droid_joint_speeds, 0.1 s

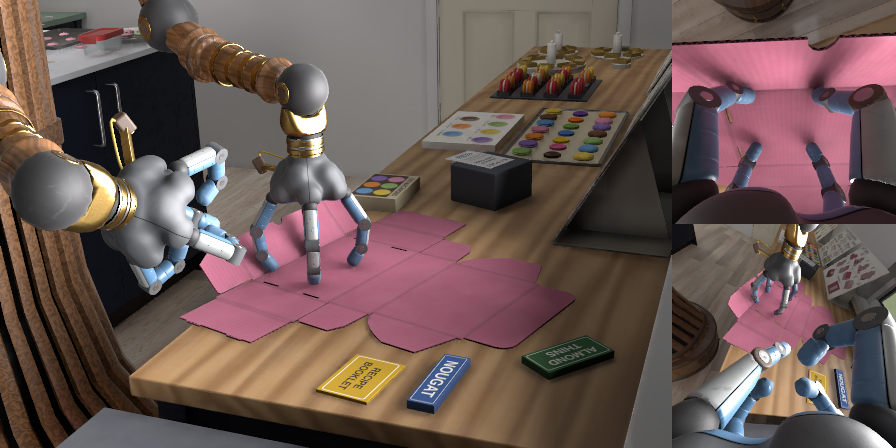R joints 31 20 6 67 57 -115 2, 602 -335 997, 10 89 -44, 92 -25 -31, 15, tips 0 0 178, 35 0 132, 0 34 132, -34 0 132. L joints -15 15 -15 72 4 -86 -34, 588 -8 821, 0 0 -100, -45 89 0, 111, tips 0 65 179, 66 -1 179, 0 -66 179, -66 0 179. Torso joints 617. Base. Camera 1229 -1335 1411, -38 86 -34, 92 39 -5

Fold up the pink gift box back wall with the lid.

[0.00, 0.00, 0.00, 0.00, 0.00, 0.00, 0.00, 0.93, 0.000, 0.000, 0.000, 0.000, 0.000, 0.000, 0.000, 0.000, 0.000, 0.000, 0.000, 0.000, -0.01, -0.04, -0.02, 0.05, -0.01, -0.01, -0.01, 0.44, 0.000, 0.000, 0.000, 0.000, 0.000, 0.000, 0.000, 0.000, 0.000, 0.000, 0.000, 0.000, 0.000, 0.000, 0.000, 0.00]
